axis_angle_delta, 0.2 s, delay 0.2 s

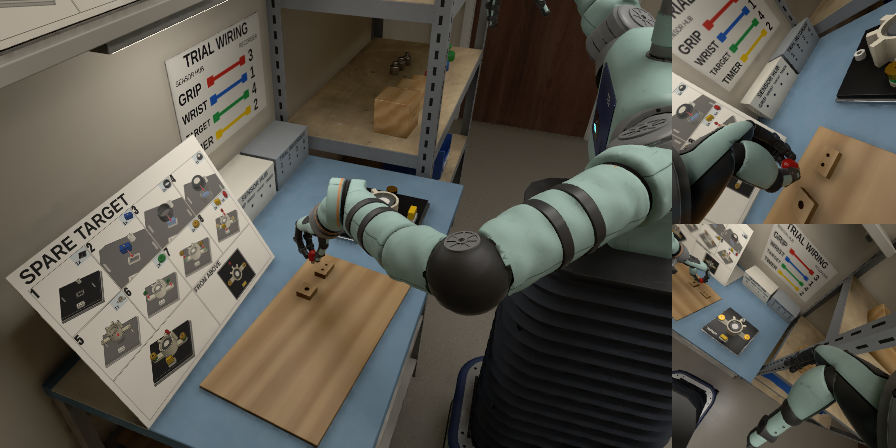R 266 -182 434, -34 7 -94, 92 -19 -34, 81, tips 13 -10 103, 18 89 104, 3 90 105. L 552 211 74, 1 0 -100, -90 44 -1, 8, tips 13 -29 104, 20 -50 105, 5 -51 105. Base. Camera 274 894 712, 26 -75 -61, -95 -32 0

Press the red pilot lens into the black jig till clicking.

right position: 0.1 -0.1 0.0; thumb: 0.0 0.0 0.0; index: 0.0 0.0 0.0; middle: 0.0 0.0 0.0
left position: -0.2 -7.7 1.0; rotation: 0.01 0.01 -1.00 16.4; gripper: 0.0; thumb: 0.1 -1.1 -0.3; index: -0.1 0.7 -0.2; middle: 0.0 0.6 -0.2
base: 0.0 0.0 0.0
